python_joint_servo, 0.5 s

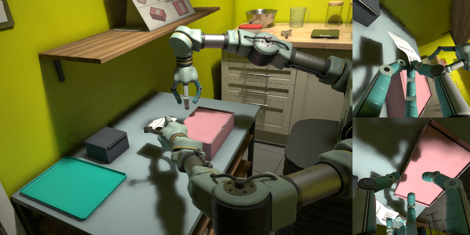R joints 113 -10 -119 26 -92 120 -4, 620 2 954, 0 0 -100, -100 7 0, 50, tips 0 -33 147, 28 16 147, -28 16 146. L joints 104 59 -113 110 -18 -4 -67, 613 168 937, 69 -70 -20, 14 -15 98, 0, tips 0 7 146, 6 -2 145, -5 -3 146. Torso joints 186. Base. Camera 159 848 1413, 46 -75 -48, -87 -48 -8
right.servo_j([1.980, -0.173, -2.076, 0.458, -1.606, 2.094, -0.076])
right.gripper.move(0.050)
right.move_thumb(0.000, -0.033, 0.147)
right.move_index(0.028, 0.016, 0.147)
right.move_middle(-0.028, 0.016, 0.146)
left.servo_j([1.807, 1.037, -1.972, 1.924, -0.309, -0.079, -1.171])
left.gripper.move(0.000)
left.move_thumb(0.000, 0.007, 0.146)
left.move_index(0.006, -0.002, 0.145)
left.move_middle(-0.005, -0.003, 0.146)
torso.move(0.186)
base.move(0.000, 0.000, 0.000)

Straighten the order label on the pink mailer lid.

right.servo_j([1.980, -0.173, -2.076, 0.458, -1.606, 2.093, -0.076])
right.move_index(0.029, 0.016, 0.147)
right.move_middle(-0.029, 0.016, 0.147)
left.servo_j([1.841, 1.038, -2.029, 2.163, -0.074, -0.357, -1.262])
left.gripper.move(0.017)
left.move_thumb(0.000, -0.011, 0.135)
left.move_index(-0.016, 0.009, 0.128)
left.move_middle(0.017, 0.010, 0.128)
